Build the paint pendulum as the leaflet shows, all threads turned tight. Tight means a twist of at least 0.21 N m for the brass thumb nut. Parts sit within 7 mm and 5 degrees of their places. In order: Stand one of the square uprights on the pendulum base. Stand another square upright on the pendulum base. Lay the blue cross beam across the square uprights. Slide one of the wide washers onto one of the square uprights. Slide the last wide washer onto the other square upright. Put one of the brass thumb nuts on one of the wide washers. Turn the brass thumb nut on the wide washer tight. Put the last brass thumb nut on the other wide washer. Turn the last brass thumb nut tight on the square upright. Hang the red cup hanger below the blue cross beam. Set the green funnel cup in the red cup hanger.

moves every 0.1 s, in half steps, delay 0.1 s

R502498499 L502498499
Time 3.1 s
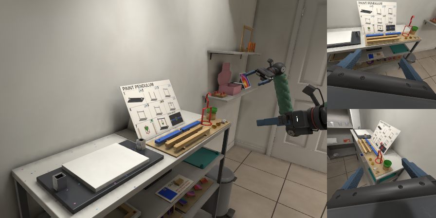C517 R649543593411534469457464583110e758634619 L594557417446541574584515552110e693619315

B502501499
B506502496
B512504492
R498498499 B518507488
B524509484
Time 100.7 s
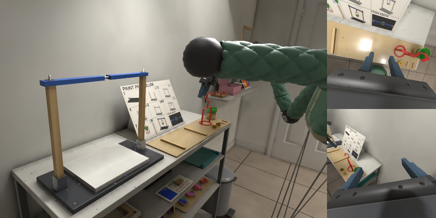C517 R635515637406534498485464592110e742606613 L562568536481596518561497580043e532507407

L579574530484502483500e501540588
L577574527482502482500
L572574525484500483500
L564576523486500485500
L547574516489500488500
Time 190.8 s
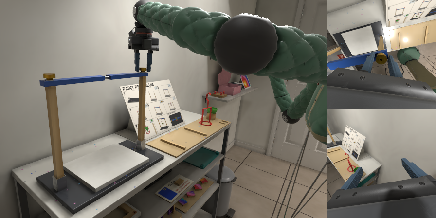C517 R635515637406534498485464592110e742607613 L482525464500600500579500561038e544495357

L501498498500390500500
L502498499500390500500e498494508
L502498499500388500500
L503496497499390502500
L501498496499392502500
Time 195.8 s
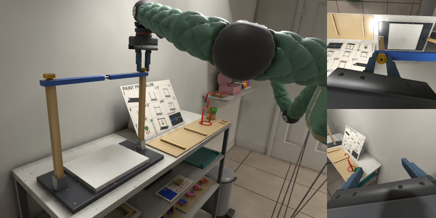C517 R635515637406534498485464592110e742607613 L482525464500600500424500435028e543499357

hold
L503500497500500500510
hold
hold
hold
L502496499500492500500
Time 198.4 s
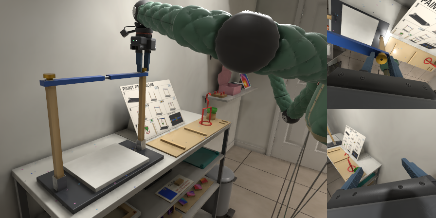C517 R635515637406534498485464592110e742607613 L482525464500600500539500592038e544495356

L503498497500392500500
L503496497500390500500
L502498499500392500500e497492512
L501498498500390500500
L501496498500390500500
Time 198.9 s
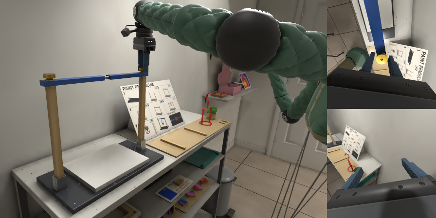C517 R635515636406534498485464592110e742607613 L482526464500600500442500582038e545494356

L502498499500396500500
L502498499500434500500
L501498496500476500500
hold
L503496497500500500478
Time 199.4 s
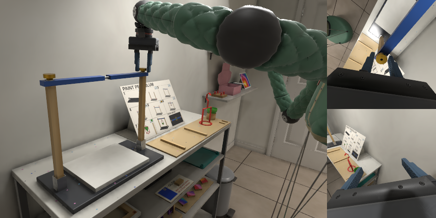C517 R635515637406534498485464592110e742607613 L482525464500600500403500525038e545493356

L502496499
hold
hold
L502498499500508500500
L502498499500542500500
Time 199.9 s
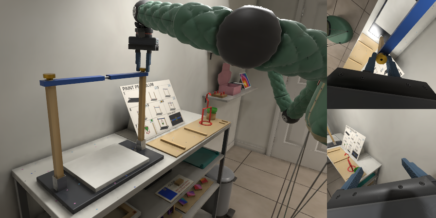C517 R635515637406534498485464592110e742607613 L482525464500600500403500525029e545493356

L503498497500580500500
L503498497500598500500e495504509
L502498499500604500500
L502498499500602500500
L502498499500604500500
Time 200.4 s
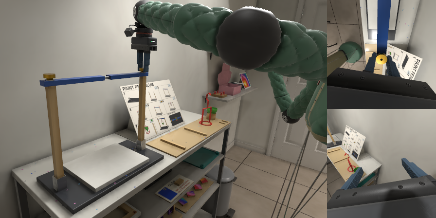C517 R635515637406534498485464592110e742607612 L482525464500600500441500580029e545494356

L502498499500602500500e494504513
L502498499500604500500
L502498499500602500500
L501498498500604500500
L501498498500604500500e494502513
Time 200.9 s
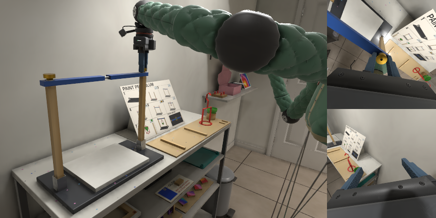C517 R635515637406534498485464592110e742607613 L482525464500600500541500591029e544496356

L503498497500596500500
L503498497500574500500
L503498497500550500500
L501498498500536500500
L501498498500534500500
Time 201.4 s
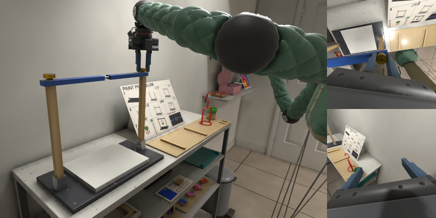C517 R635515637406534498485464592110e742607612 L482525464500600500588500547029e544496356

L502498499500532500500
L503498497500538500500
L503498497500562500500
L502498499500586500500
L501498498500600500500e494500515
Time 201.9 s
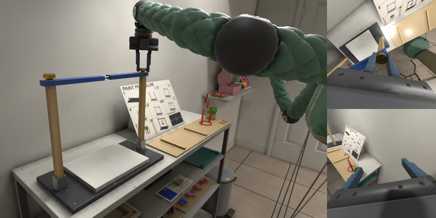C517 R635515637406534498485464592110e742607612 L482525464500600500600500509029e544497356

L502498499500602500500
L503500497500602500500
L503500497500600500500
L501500498500604500500
L501500498500604500500e494504513
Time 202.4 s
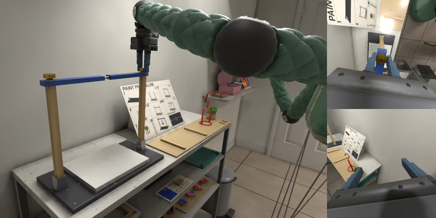C517 R635515637406534498485464592110e742607613 L482525464500600500567500425029e544498357

L501500498500602500500
L503500497500596500500
L501500496500560500500
L501500498500522500500
L502498499500488500500
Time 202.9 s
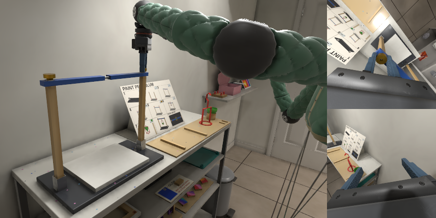C517 R635515637406534498485464592110e742607612 L482525464500600500489500401029e544499357

L503498497
hold
L503498497500496500500
hold
L502498499500504500500
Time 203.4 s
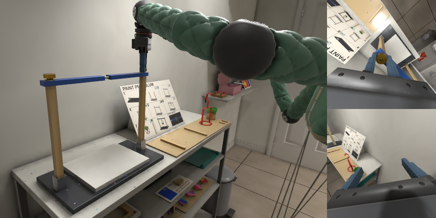C517 R635515637406534498485464592110e742607613 L482525464500600500495500400029e544499357

L501498498500518500500
L501498498500522500500
L502498499500514500500
hold
hold
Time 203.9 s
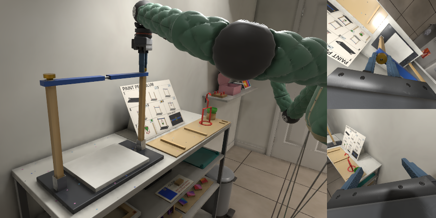C517 R635515637406534498485464592110e742607613 L482525464500600500484500401028e544499357

L503498497500516500500
L503498497500530500500
L501498498500524500500
L501498498
hold
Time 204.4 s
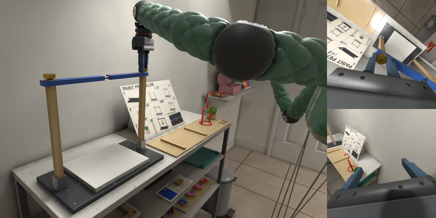C517 R635515637406534498485464592110e742607612 L482525464500600500469500405027e543499357

hold
L503498497500514500500
L503498497500528500500
L501498498500524500500
hold
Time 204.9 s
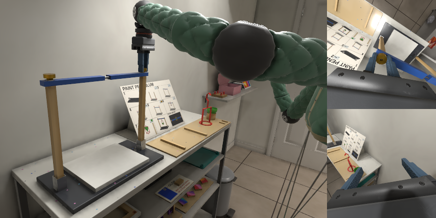C517 R635515637406534498485464592110e742607613 L482525464500600500460500408027e543499357

hold
L503498497
hold
hold
L501498498500502500517
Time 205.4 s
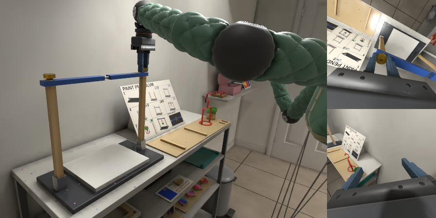C517 R635515637406534498485464592110e742607612 L482525464500600500456500410027e543500357

hold
hold
L503496497
L503494497
L503482497
